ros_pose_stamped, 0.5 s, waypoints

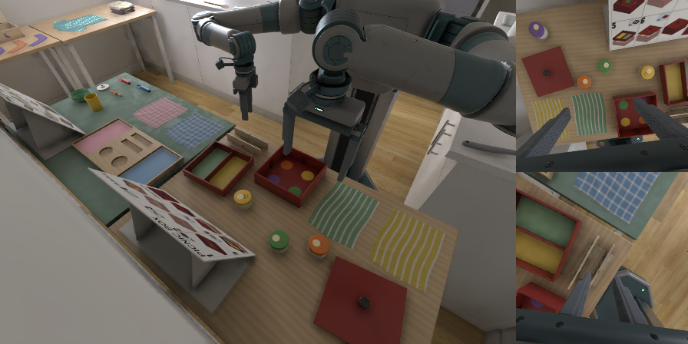R 397 -314 144, 0 0 -100, -93 -37 0, 44. L 638 89 315, 0 0 -100, 0 -100 0, 128. Base. Camera 1022 235 722, -52 -42 -75, -61 79 -3
right_pose: {position: {x: 0.3974, y: -0.3137, z: 0.1444}, orientation: {x: 0.829, y: -0.560, z: 0.000, w: 0.001}}
right_gripper: {position: 0.0439}
left_pose: {position: {x: 0.6380, y: 0.0894, z: 0.3146}, orientation: {x: -1.000, y: 0.000, z: 0.001, w: 0.001}}
left_gripper: {position: 0.1280}
base: {forward: 0.0000, left: 0.0000, turn_left: 0.000}

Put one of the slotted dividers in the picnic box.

right_pose: {position: {x: 0.4012, y: -0.3015, z: 0.0968}, orientation: {x: 0.725, y: -0.689, z: 0.001, w: 0.000}}
right_gripper: {position: 0.0293}
left_pose: {position: {x: 0.6378, y: 0.0893, z: 0.3147}, orientation: {x: -1.000, y: 0.000, z: 0.000, w: 0.001}}
base: {forward: -0.0001, left: -0.0001, turn_left: 0.000}
